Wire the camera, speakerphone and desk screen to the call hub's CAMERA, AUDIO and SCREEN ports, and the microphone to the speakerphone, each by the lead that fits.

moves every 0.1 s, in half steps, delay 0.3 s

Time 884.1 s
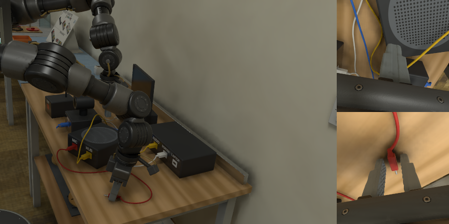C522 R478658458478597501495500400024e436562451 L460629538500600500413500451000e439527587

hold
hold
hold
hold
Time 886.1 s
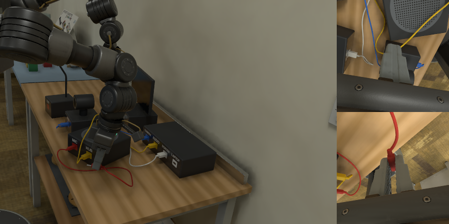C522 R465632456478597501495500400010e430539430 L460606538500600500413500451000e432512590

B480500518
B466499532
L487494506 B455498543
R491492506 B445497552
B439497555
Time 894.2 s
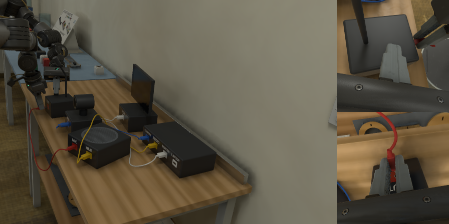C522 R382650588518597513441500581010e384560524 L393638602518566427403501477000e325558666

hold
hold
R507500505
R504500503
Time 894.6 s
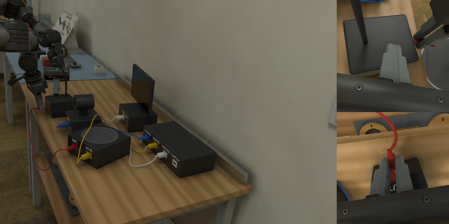C522 R382650588517598513441500581010e384562524 L393638602518566427403501477000e325558666

R502500502
R501500504
hold
R501500504
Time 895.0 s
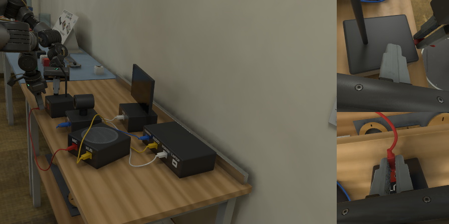C522 R382650588518598513441500581010e384562524 L393638602518566427403501477000e325558666

R504500503
R506498501
hold
R508500500
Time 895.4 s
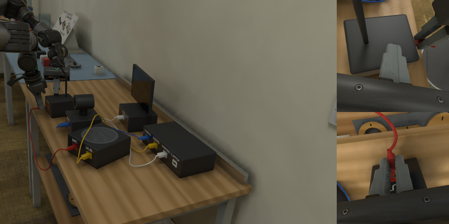C522 R382650588518597513441500581010e384562524 L393638602518566427403501477000e325558666

R509500498
hold
hold
R506500501
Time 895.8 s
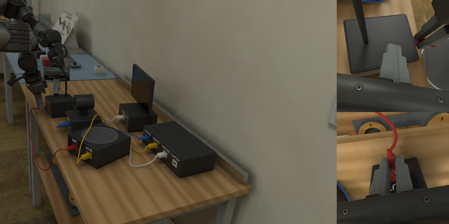C522 R382650588518597514441499581010e384562524 L393638602518566427403501477000e325558666

R507500505
R508502510
R506502509
R505504507
hold
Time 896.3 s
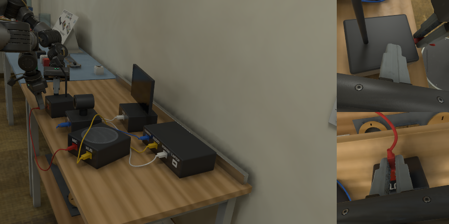C522 R382649588518597514441500581010e384562524 L393638602518566427403501477000e325558666

hold
R507504507
R512504513
R515502515
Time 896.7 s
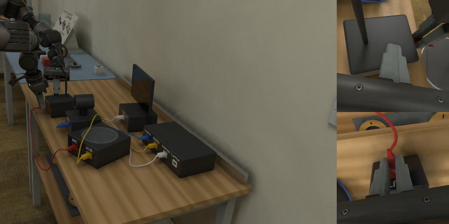C522 R383649588519597513441500581010e384562524 L393638602518566427403501477000e325558666

R517502516
hold
hold
R505504507
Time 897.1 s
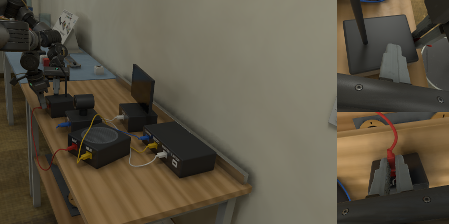C522 R384649589518598513441500581010e383562525 L393638602518566427403501477000e325558666

R503504505
R501504504
R500504502
hold
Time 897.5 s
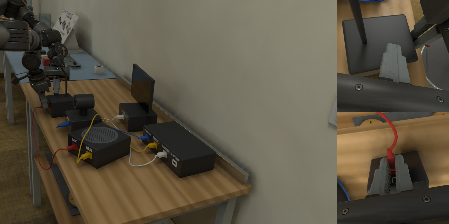C522 R385649590518598513441500581010e383562525 L393638602518566427403501477000e325558666

hold
R502502500500500500500 L502502500500500500500
hold
hold
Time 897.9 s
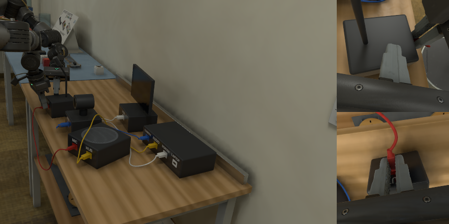C522 R385649590519597514441500581010e383562525 L393638602518566427403501477000e325558666

hold
hold
R500500500 L500500500
hold
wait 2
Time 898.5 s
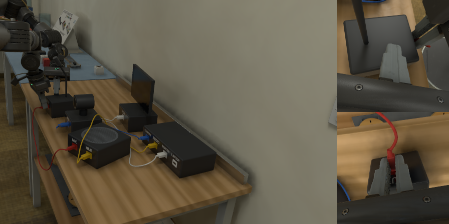C522 R385649590519597513441500581010e383562525 L393638602518566427403501477000e325558666

R500500500500500500520 L500500500500500500530
hold
hold
hold
hold
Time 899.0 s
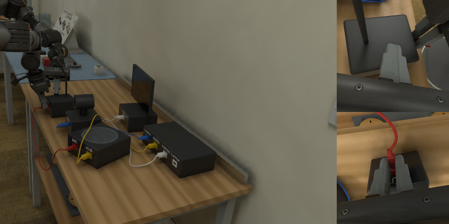C522 R385649590519597513441500581010e383562525 L393638602518566427403501477000e325557666

hold
R500498498 L500498500
R496482497 L500490500502500502500
R493460493 L498472502
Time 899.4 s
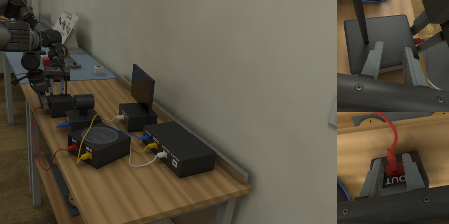C522 R385649590519597513441500581030e383562525 L393638602518566427403501477030e325557666

R491428486 L496440507
R490398478 L493410515
R493380474e509386477 L490384520
R500368471e502360472 L487372524
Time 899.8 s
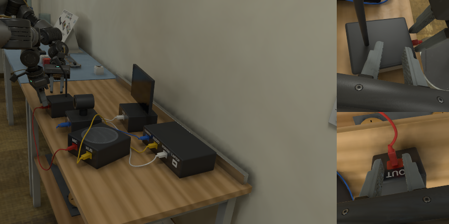C522 R384643589519597513441500581030e384559524 L393634603517567427403500477030e325556666

R507364467e499374463 L486376528
R511370465e501398455 L486390530
R512384468e494408456 L491408527
R511404474e487416463 L497426524
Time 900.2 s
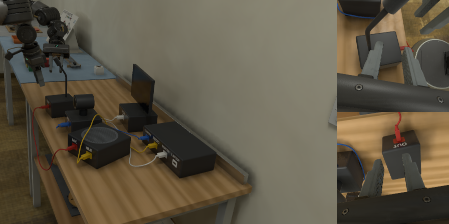C522 R383618583519597514441500581030e386538519 L391610608517567428403500477030e318543670

R508430481e485434473 L499450516
R506454489e487458483 L498468510
R503480495 L499486504
L502496502
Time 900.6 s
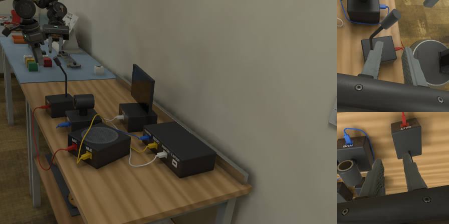C522 R386595577519597514441500581030e385518510 L389592613517567428403500477030e311532671

R500500500
hold
hold
hold
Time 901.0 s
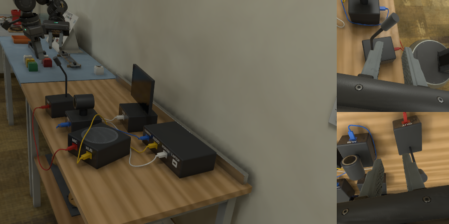C522 R386591576519597513441500581030e384513508 L389589614517567428403500477030e310530671

hold
hold
hold
R500500500
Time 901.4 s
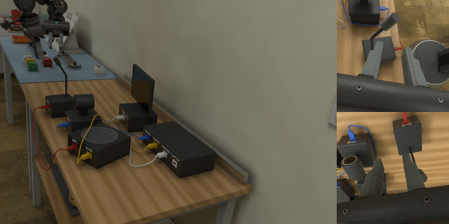C522 R386591576519597513441500581030e383513508 L389589614517567428403500477030e310530671

hold
hold
hold
hold
